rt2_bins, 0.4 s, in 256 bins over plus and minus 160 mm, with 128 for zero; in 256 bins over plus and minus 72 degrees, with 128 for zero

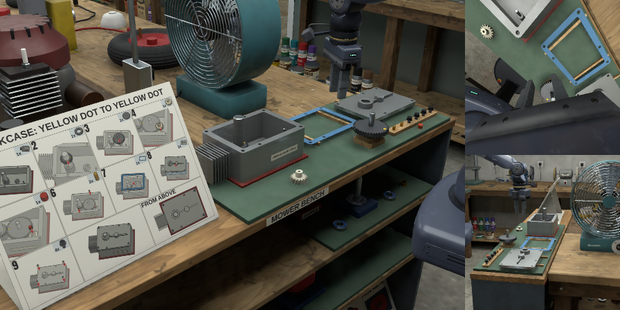R 462 -94 170, 1 1 -100, 77 -64 0, 36. Base. Camera -48 1046 653, 52 -71 -48, -81 -59 0

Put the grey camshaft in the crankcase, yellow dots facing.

0 103 95 111 128 128 128 172 128 128 128
